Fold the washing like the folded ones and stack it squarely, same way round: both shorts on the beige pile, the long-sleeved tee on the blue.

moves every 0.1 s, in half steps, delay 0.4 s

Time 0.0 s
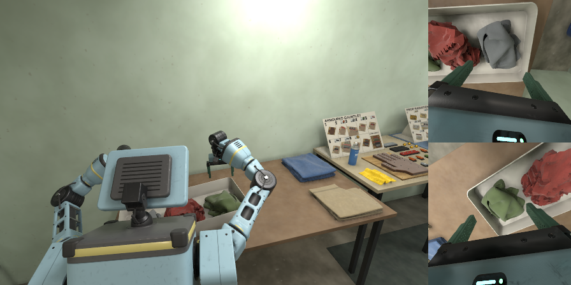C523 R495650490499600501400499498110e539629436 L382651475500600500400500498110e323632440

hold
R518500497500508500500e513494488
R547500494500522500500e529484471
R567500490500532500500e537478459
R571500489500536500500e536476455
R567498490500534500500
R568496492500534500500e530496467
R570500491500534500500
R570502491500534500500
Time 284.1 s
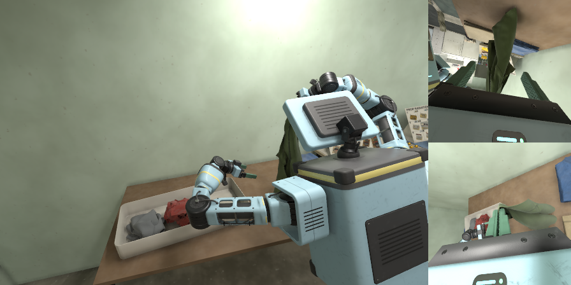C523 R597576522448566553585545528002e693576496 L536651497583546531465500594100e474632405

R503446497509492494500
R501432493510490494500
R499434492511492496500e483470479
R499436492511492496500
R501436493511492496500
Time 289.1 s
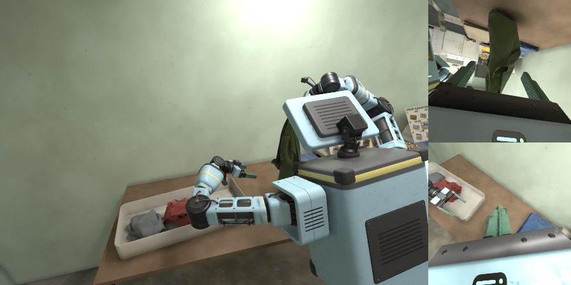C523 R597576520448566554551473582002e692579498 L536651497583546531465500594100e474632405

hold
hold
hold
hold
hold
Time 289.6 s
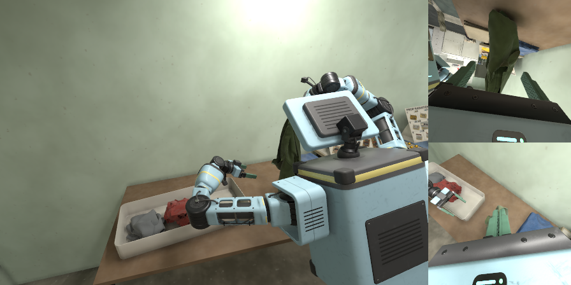C523 R597576520448566554551473582002e692579498 L536651497583546531465500594100e474632405

hold
hold
hold
hold
hold
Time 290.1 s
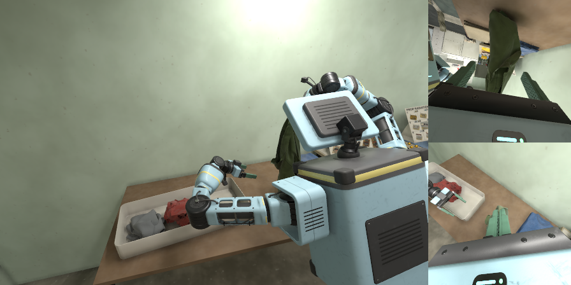C523 R597576520448566554551473582002e692579498 L536651497583546531465500594100e474632405

hold
hold
hold
hold
hold
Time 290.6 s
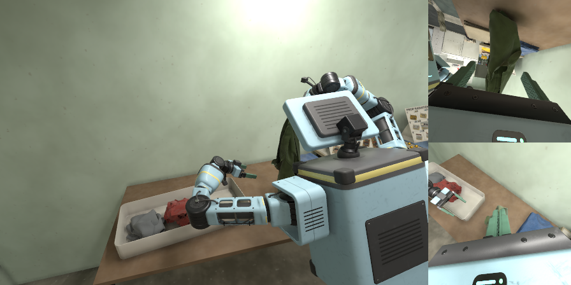C523 R597576520448566554551473582002e692579498 L536651497583546531465500594100e474632405

hold
hold
hold
hold
hold
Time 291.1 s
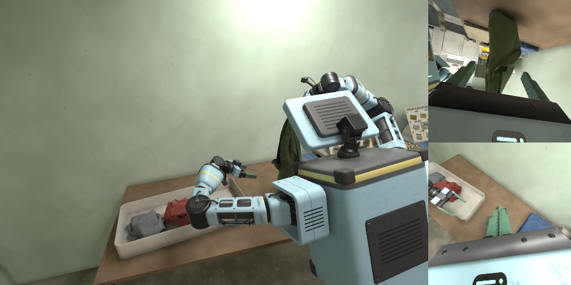C523 R597576520448566554551473582002e692579498 L536651497583546531465500594100e474632405

hold
hold
hold
hold
hold
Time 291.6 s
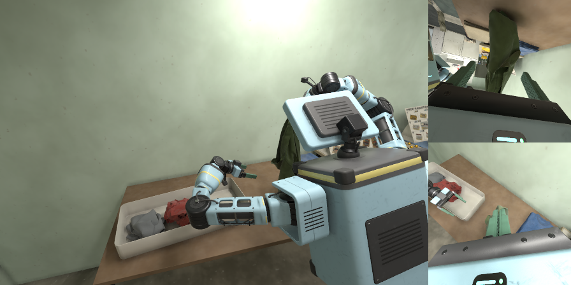C523 R597576520448566554551473582002e692579498 L536651497583546531465500594100e474632405

hold
hold
hold
hold
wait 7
L520498522499508498493
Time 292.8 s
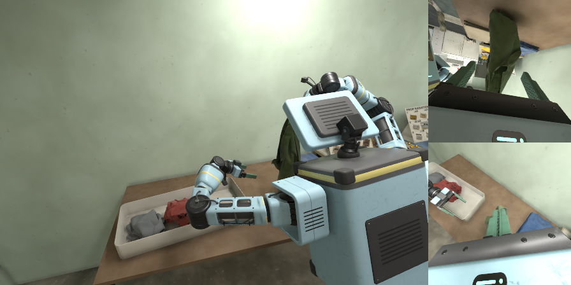C523 R597576520448566554551473582002e692579498 L536651497583546531465500594100e474632405

L539494543501516497485
L547492552501520497500
L544492551500520496493
L545492549500520496500
L545494549501520497492
L544496549501520497500e542500582
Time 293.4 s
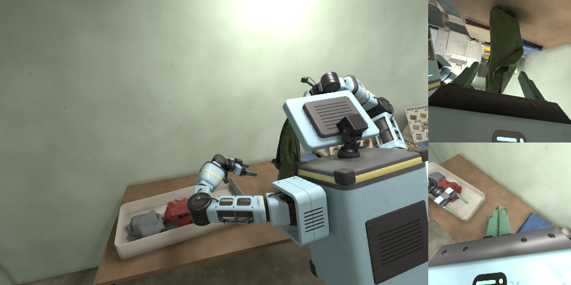C523 R597576519448566554551473582002e692578498 L541650502586544525473500596085e476634417

L540498546501518497500
L526498528501510497500
L510500509
L500500500500500500500
hold
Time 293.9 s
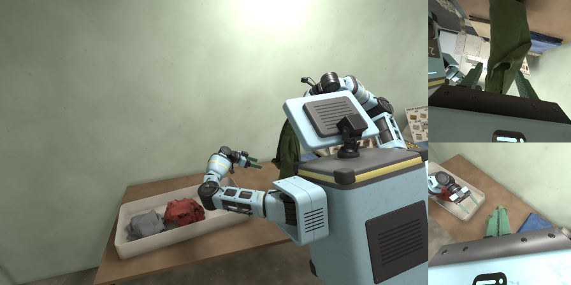C523 R597575519448566554551473582002e692578498 L553649516591541508492500600070e487635439

L500500500
hold
hold
hold
hold
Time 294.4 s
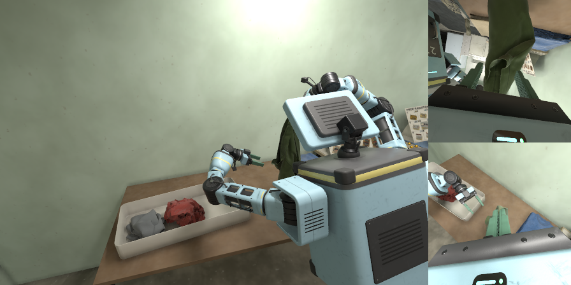C523 R597576519448566554551473582002e692578498 L555649518591541505495500600070e488636441

hold
hold
hold
hold
hold
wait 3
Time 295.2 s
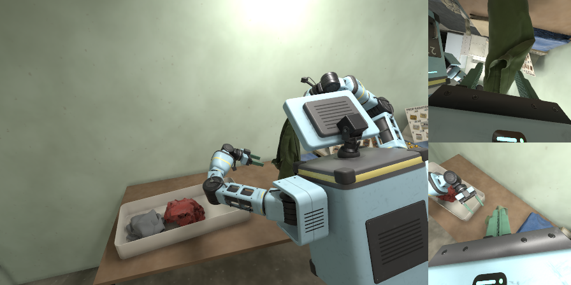C523 R597576520448566554551473582002e692578498 L555649518591541505495500600070e488636441

hold
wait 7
L512504504501488502491
L525508507499478503483
L529512508499474503500
L528512506500472504492
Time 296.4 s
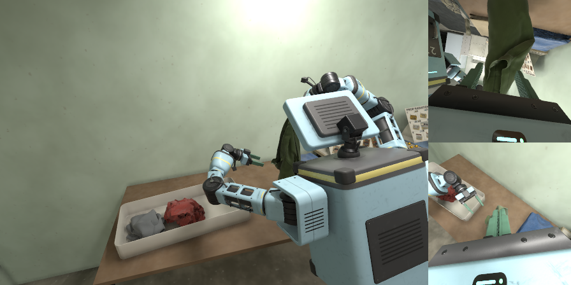C523 R597576520448566554551473582002e692578498 L555649518591541505495500600070e488636441

L528512506500472504500
L526512507499474503491e487484484
L527512504499474503500
L526512505499474503500
L526510505501484502500
